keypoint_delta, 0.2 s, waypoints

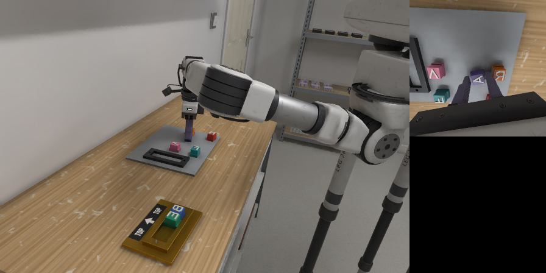R -17 428 921, 0 100 0, 5 0 100, 34. Camera 463, 4 43 90, 100 -9 0

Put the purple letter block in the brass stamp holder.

R500502500498500500499500500
